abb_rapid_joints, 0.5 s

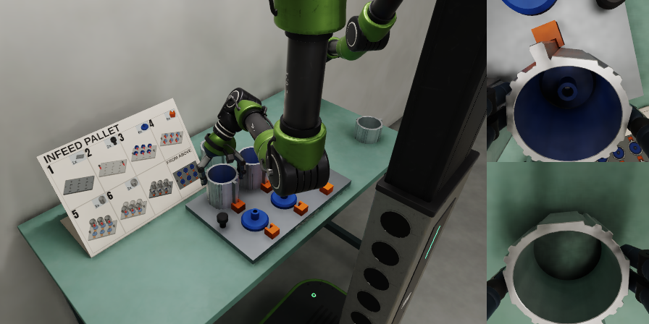R joints 38 27 41 42 -47 107, 551 -515 52, 0 0 -100, -98 -20 0, 90, tips 0 -54 145, 12 53 147, -12 53 146. L joints -30 -9 97 -40 -91 -88, 383 129 107, -3 1 -100, 47 88 0, 93, tips 0 56 145, 12 -55 147, -12 -55 147. Torso joints 838. Base. Camera -265 731 864, 53 -57 -62, -73 -68 0
T_ROB_R: MoveAbsJ [37.5,26.7,40.8,41.9,-46.8,107.2], vmax, fine, tool0;
T_ROB_R: g_MoveTo 90.1;
T_ROB_R: Set_thumb [0.0,-54.3,145.2];
T_ROB_R: Set_index [11.5,52.9,146.7];
T_ROB_R: Set_middle [-11.5,52.8,146.4];
T_ROB_L: MoveAbsJ [-29.5,-9.5,97.0,-39.7,-90.5,-88.2], vmax, fine, tool0;
T_ROB_L: g_MoveTo 93.3;
T_ROB_L: Set_thumb [0.0,55.5,145.1];
T_ROB_L: Set_index [11.5,-54.8,146.7];
T_ROB_L: Set_middle [-11.5,-54.9,146.9];
Set_torso [838.1];
Set_base [0.0,0.0,0.0];

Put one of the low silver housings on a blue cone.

T_ROB_R: MoveAbsJ [37.6,22.5,54.6,37.3,-55.7,113.4], vmax, fine, tool0;
T_ROB_R: g_MoveTo 73.0;
T_ROB_R: Set_thumb [0.0,-25.6,142.5];
T_ROB_R: Set_index [11.5,32.2,145.8];
T_ROB_R: Set_middle [-11.5,29.1,145.5];
T_ROB_L: MoveAbsJ [-30.0,-9.9,103.0,-39.9,-95.2,-91.4], vmax, fine, tool0;
T_ROB_L: g_MoveTo 106.8;
T_ROB_L: Set_thumb [0.0,62.4,145.1];
T_ROB_L: Set_index [11.5,-61.8,146.7];
T_ROB_L: Set_middle [-11.5,-61.9,146.9];
